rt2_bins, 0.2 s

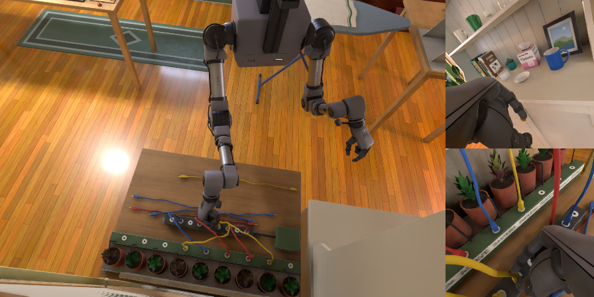R 714 -265 67, 43 51 -75, 25 -86 -44, 0, tips 5 39 123, 21 53 125, 5 45 63, -12 43 56, -28 40 50. L 499 336 180, 24 -5 -97, -87 -46 -19, 11, tips 15 -28 124, 22 -64 126, 5 -44 74, -11 -40 66, -27 -37 59. Base. Camera 954 -302 1158, -48 8 -87, 10 99 3

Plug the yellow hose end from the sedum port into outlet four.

0 128 128 128 128 128 128 254 128 128 128 128 128 128 128 128 128 128 128 128 128 128 128 128 128 128 128 128 128 227 128 128 128 128 128 128 128 128 128 128 128 128 128 128 128 128 128 128
